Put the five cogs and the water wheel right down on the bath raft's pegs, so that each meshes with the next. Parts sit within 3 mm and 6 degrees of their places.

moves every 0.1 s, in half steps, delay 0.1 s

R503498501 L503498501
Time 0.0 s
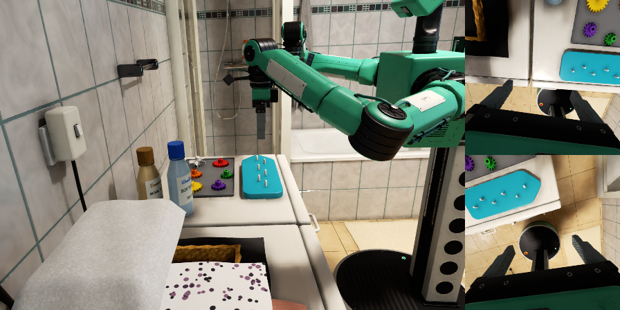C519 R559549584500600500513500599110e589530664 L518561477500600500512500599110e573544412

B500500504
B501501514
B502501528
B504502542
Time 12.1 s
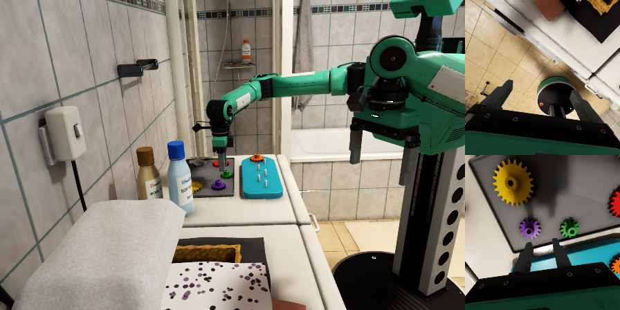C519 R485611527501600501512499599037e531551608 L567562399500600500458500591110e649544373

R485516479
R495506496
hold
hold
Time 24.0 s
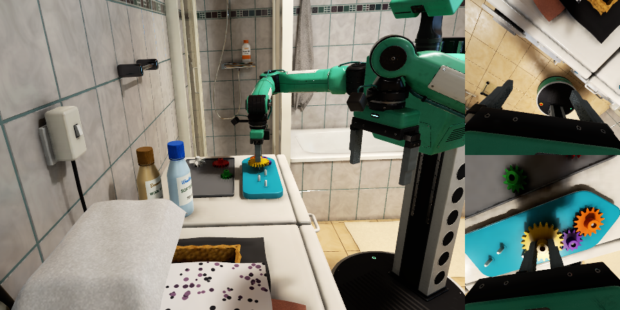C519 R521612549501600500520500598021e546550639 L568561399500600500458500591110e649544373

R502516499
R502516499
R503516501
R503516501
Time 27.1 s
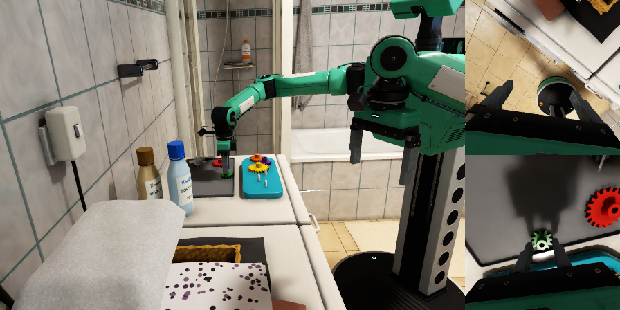C519 R489622548500600500512500599037e538554626 L567561399500600500458500591110e649544373

R503502501
hold
R503498501500498500463
hold
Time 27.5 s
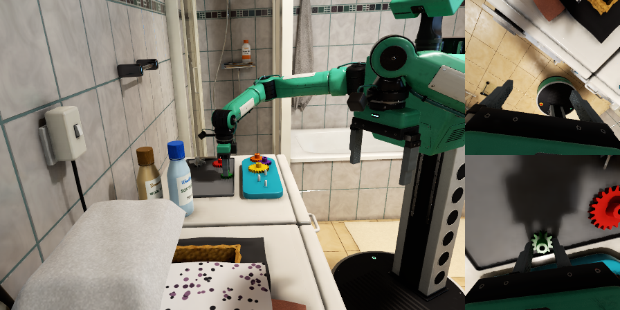C519 R489623548500600500512500599031e538554626 L568561399500600500458500591110e649544373

hold
hold
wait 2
R510474497
R520448494
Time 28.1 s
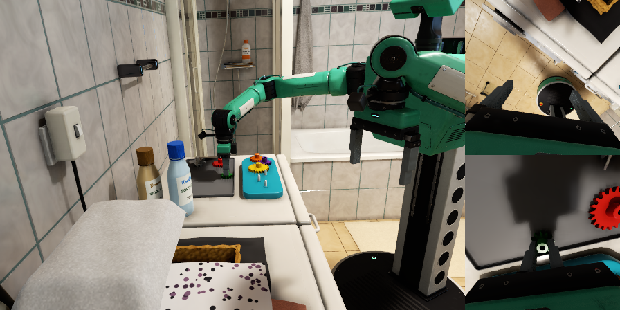C519 R490623548500600500512500599021e538553626 L568561399500600500458500591110e649544373

R531422491500498500500
R547418487500494500500
R570440480500492500500
R589472472500492500500
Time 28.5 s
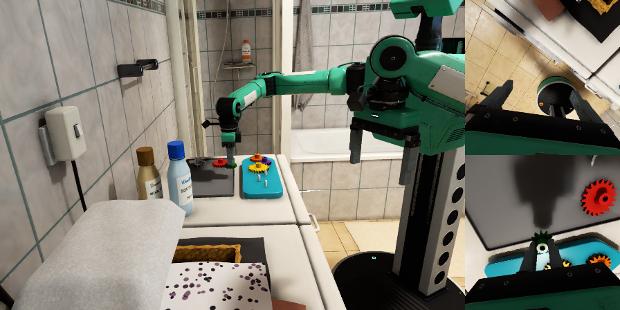C519 R497608545499600500509500600021e539548629 L568561399500600500458500591110e649544373

R598492468499490498500e499494498
R598500468499490498500
R591506471500492500500
R579512478
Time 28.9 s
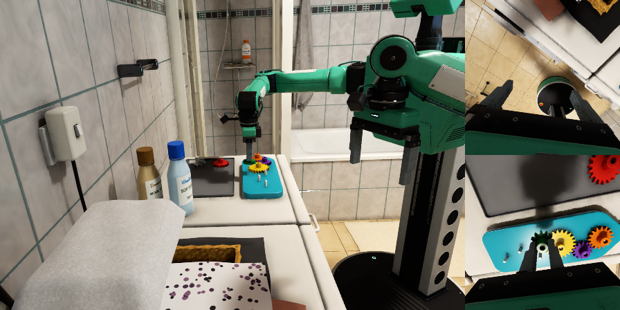C519 R517606538500600500502500600021e539548629 L568561399500600500458500591110e649543373

R554514486499498498500
R529516492499498498500
R513512498
hold
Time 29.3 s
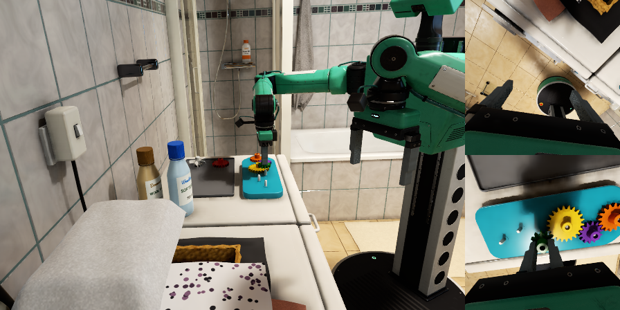C519 R526609535500600500500500600021e539550628 L568561399500600500458500591110e649543373

hold
hold
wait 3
R498498501
hold
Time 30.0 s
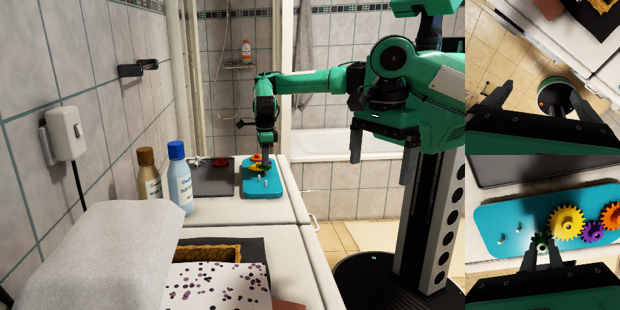C519 R526610536500600500500500600021e539550628 L568561399500600500458500591110e649543373

R501498502
hold
hold
R504502500
R504506500500502500500
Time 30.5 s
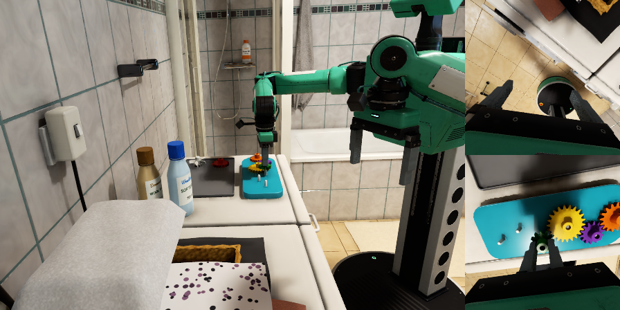C519 R526610536500600500500500600021e539550628 L568561399500600500458500591110e649543373

R504510500
R503512501
R504514503
R504516503
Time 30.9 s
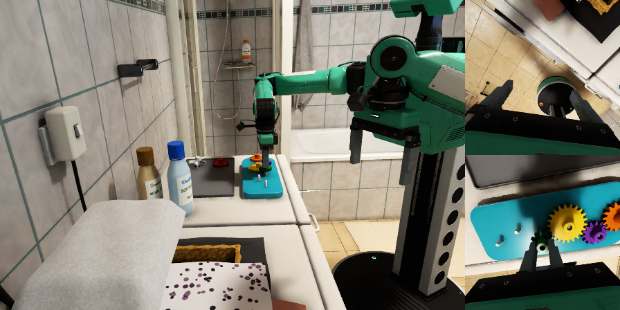C519 R527613536500600500501500600021e539551628 L568561399500600500458500591110e649543373

R503516501
R501518502
R501516502
R503512501
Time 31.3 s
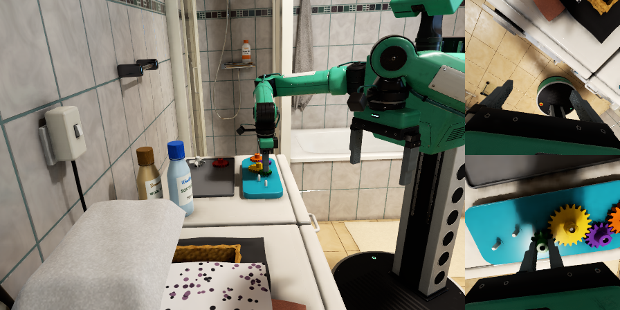C519 R527617536500600500501500600021e539553628 L568561399500600500458500591110e649543373

R503506501
hold
hold
R503502501500500500516
hold
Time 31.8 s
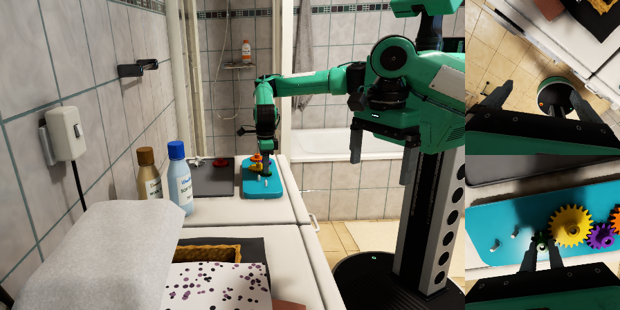C519 R527617536500600500501500600022e539553628 L568561399500600500458500591110e649543373

hold
hold
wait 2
R497472504
R490448512
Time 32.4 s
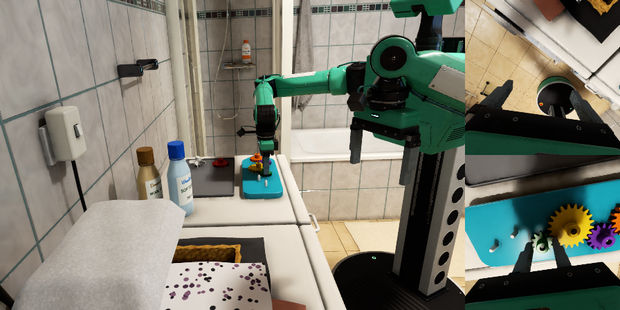C519 R527617536500600500501500600037e539553628 L568561399500600500458500591110e649543373

R466450535500502500500
R442470559500504500500
R426488576500504500500
R421496583500506500500e526490543
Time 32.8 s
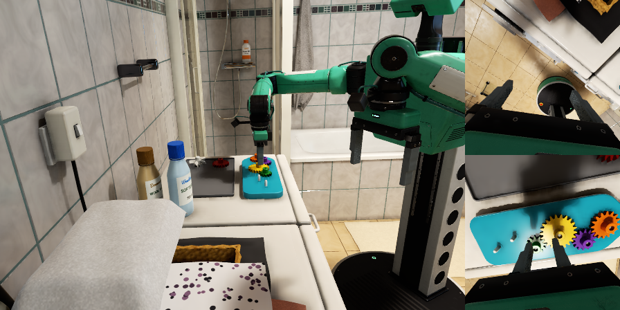C519 R518609544500600500503500600037e543549636 L568561399500600500458500591110e649543373

R423500582500506500500e523490536 Le492508502
R426500579500506500500e519492528
R426500579501506502500
R427500580501506502500
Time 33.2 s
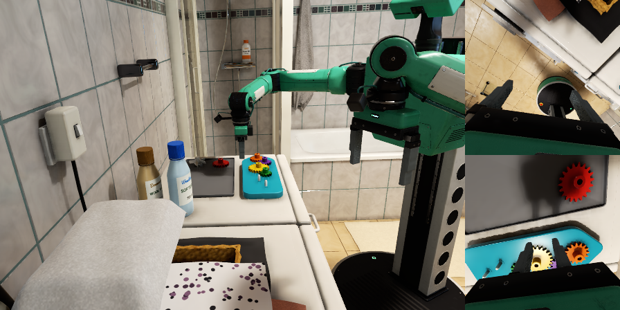C519 R502609561501600500507500600037e548547643 L568561399500600500458500591110e649544373

R428508579500506500500
R432516573500506500500
R446522557
R462522540501502502500
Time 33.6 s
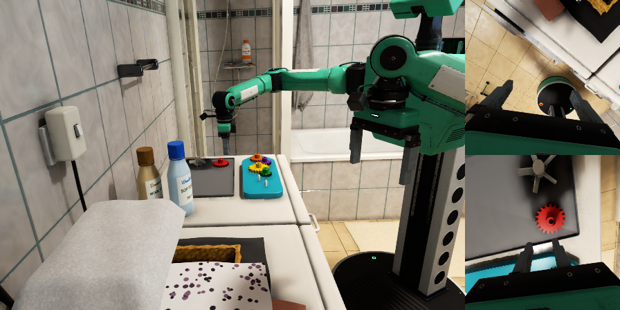C519 R487612577501600499511500599037e550548645 L568561399500600500458500591110e649544373

R481512519
hold
hold
hold
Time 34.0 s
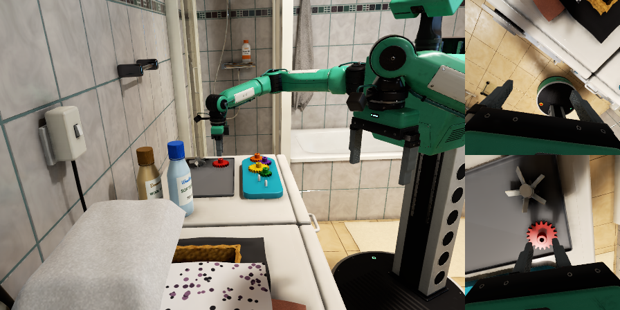C519 R483614581500600500512500599037e550549645 L567561399500600500458500591110e649544373

hold
hold
R504498498
hold
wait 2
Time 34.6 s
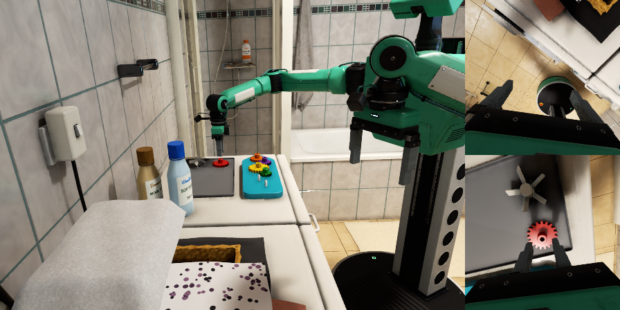C519 R483614580500600500512500599037e550549645 L568561399500600500458500591110e649544373

R500520500
R500542500
R500544500
R502530499
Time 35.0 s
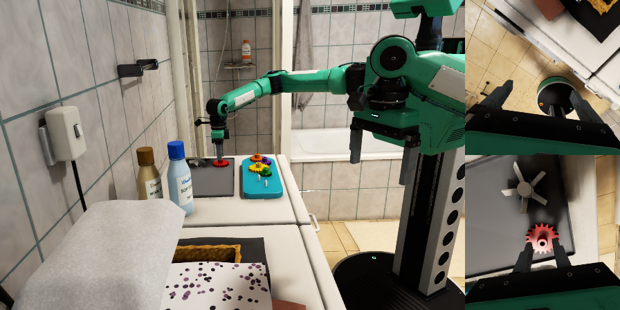C519 R483621580500600500512500599037e550551644 L567561399500600500458500591110e649544373

R503514501
hold
hold
R502498499500500500463
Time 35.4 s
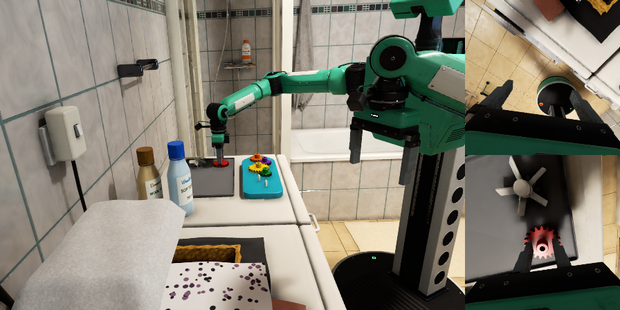C519 R483623581500600500512500599037e550552644 L568561399500600500458500591110e649544373

hold
hold
hold
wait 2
R507470492
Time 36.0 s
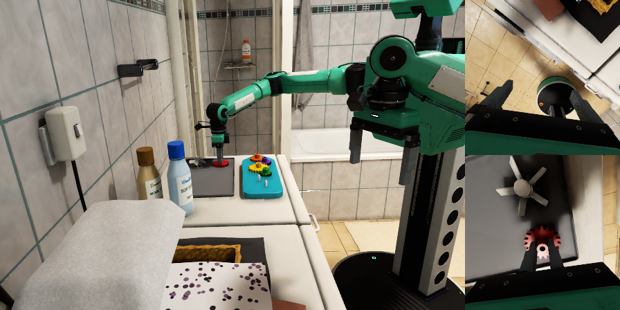C519 R483623580500600500512500599021e550552644 L567561399500600500458500591110e649544373

R513442482e496480497
R525418465e492472493
R535416450500502500500
R549442430
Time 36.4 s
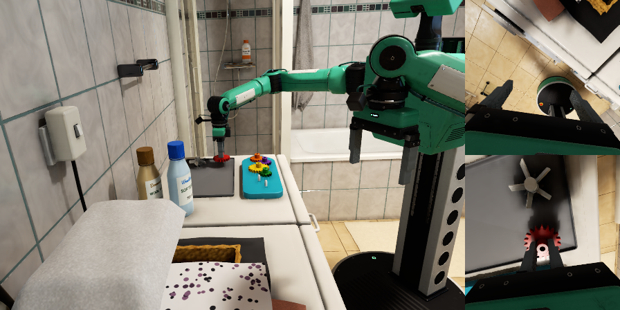C519 R486611575500600500512500599021e549547644 L568561399500600500458500591110e649544373

R559474414500502500500
R564494406500502500500
R564498406500502500500
R564500406
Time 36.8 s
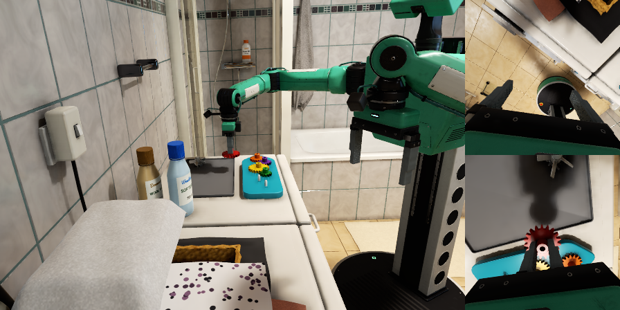C519 R498606558500600500514500599021e544547637 L567561399500600500458500591110e649544373

R564500406499502498500e465502441
R563498405
R561498408500502500500
R558504416500502500500
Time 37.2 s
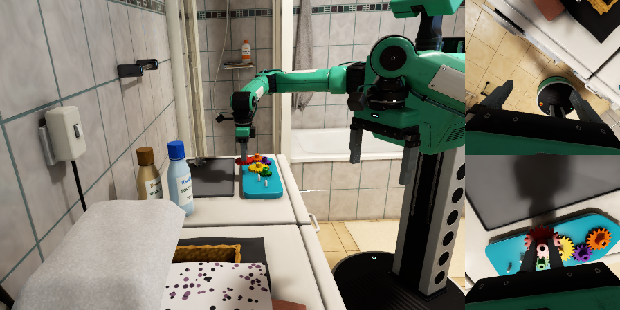C519 R511606538500600500515500599021e537548625 L568561399500600500458500591110e649544373

R550510427
R535514450
R520518474
R510512493
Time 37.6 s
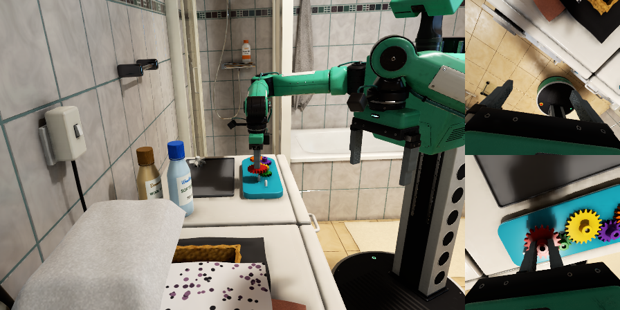C519 R519609524500600501516499599021e534551616 L568561399500600500458500591110e649544373

hold
hold
hold
hold
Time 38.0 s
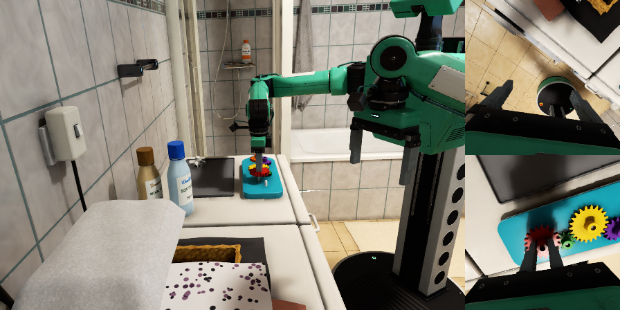C519 R520610524500600500516500599021e534551616 L568561399500600500458500591110e649544373

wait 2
R500498504
hold
R501498502
hold
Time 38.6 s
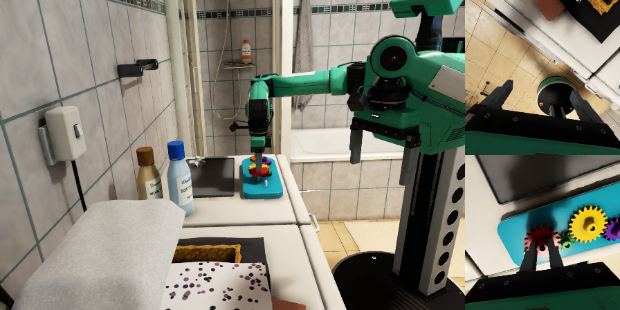C519 R520610524500600500516500599021e534551616 L568561399500600500458500591110e649544373

hold
R503502501
R500504500
R500508500
R500512500
